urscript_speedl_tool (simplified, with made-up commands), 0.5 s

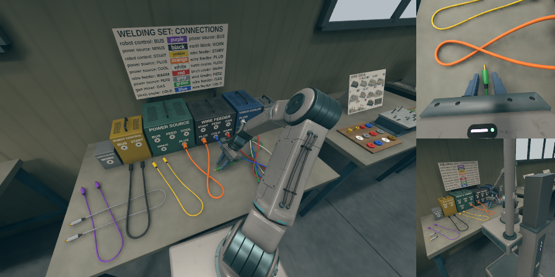R 66 647 498, -49 83 -25, -46 0 89, 29. Base. Camera 680, 0 67 74, 100 0 0

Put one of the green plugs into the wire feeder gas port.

speedl(in_tool([-0.016, 0.001, 0.025, 0.00, 0.00, 0.00]), a=5)
rq_move(187)
set_base([0.000, 0.000, 0.000])
